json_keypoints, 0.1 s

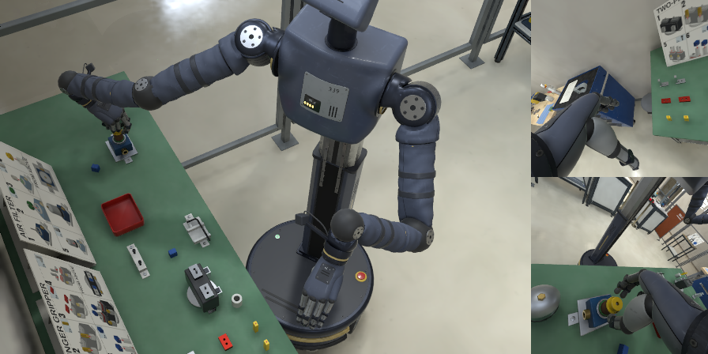R 226 -657 108, 0 0 -100, -30 96 0, 39, tips 15 19 124, 24 73 125, 6 73 125, -10 40 66, -21 39 60. L 554 199 305, 0 0 -100, -100 0 0, 96, tips 15 12 123, 21 -106 124, 4 -106 125, -13 -107 122, -28 -104 102. Base. Camera 1194 387 1658, -53 -27 -80, -48 88 2
{"right": {"points": [225.9, -657.3, 228.4, 234.8, -685.3, 108.4, 217.4, -629.0, 108.4], "thumb": [15.1, 19.3, 124.5], "index": [24.0, 73.5, 125.4], "middle": [6.5, 73.1, 125.4], "ring": [-9.8, 40.4, 65.9], "little": [-21.0, 39.1, 59.9]}, "left": {"points": [553.9, 198.5, 424.5, 495.9, 198.5, 304.5, 611.9, 198.6, 304.5], "thumb": [15.0, 12.0, 123.1], "index": [21.1, -105.7, 124.2], "middle": [4.0, -106.2, 125.3], "ring": [-12.6, -106.9, 121.5], "little": [-28.2, -104.4, 102.2]}, "base": [0.0, 0.0, 0.000]}

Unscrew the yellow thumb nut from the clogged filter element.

{"right": {"points": [226.3, -656.5, 228.2, 232.5, -675.4, 108.2, 220.4, -637.3, 108.2], "thumb": [15.1, 29.3, 124.5], "index": [24.0, 61.5, 125.4], "middle": [6.5, 61.1, 125.4], "ring": [-9.8, 40.4, 65.4], "little": [-21.6, 39.2, 59.3]}, "left": {"points": [554.1, 198.8, 424.6, 496.1, 198.8, 304.6, 612.1, 198.8, 304.5]}}
